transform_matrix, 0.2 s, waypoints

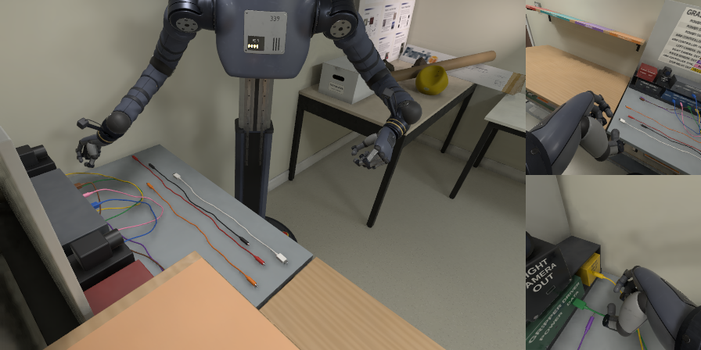R 151 -611 124, 37 -32 -87, -69 -72 -2, 12, tips 18 28 106, 17 67 107, 7 43 74, -10 40 66, -21 39 60. L 359 253 294, -12 -75 -65, -99 16 -1, 13, tips 17 -27 107, 17 -67 108, 6 -44 74, -10 -40 66, -21 -39 60. Base. Camera 1105 -101 786, -80 10 -59, 8 99 6
right matrix: 0.623 -0.690 0.367 0.151 -0.610 -0.723 -0.325 -0.611 0.490 -0.021 -0.871 0.124; gripper: 0.012; thumb: 0.018 0.028 0.106; index: 0.017 0.067 0.107; middle: 0.007 0.043 0.074; ring: -0.010 0.040 0.066; little: -0.021 0.039 0.060
left matrix: -0.107 -0.987 -0.117 0.359 -0.639 0.158 -0.752 0.253 0.761 -0.005 -0.648 0.294; gripper: 0.013; thumb: 0.017 -0.027 0.107; index: 0.017 -0.067 0.108; middle: 0.006 -0.044 0.074; ring: -0.010 -0.040 0.066; little: -0.021 -0.039 0.060
base: 0.000 0.000 0.000

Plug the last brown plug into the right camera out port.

right matrix: 0.662 -0.645 0.382 0.160 -0.561 -0.764 -0.318 -0.575 0.498 -0.004 -0.867 0.136; index: 0.017 0.066 0.107; ring: -0.010 0.041 0.065
left matrix: -0.100 -0.989 -0.109 0.359 -0.640 0.147 -0.754 0.253 0.762 -0.005 -0.648 0.294; thumb: 0.017 -0.026 0.107; index: 0.018 -0.068 0.108; ring: -0.010 -0.040 0.067
base: 0.000 0.000 -0.001
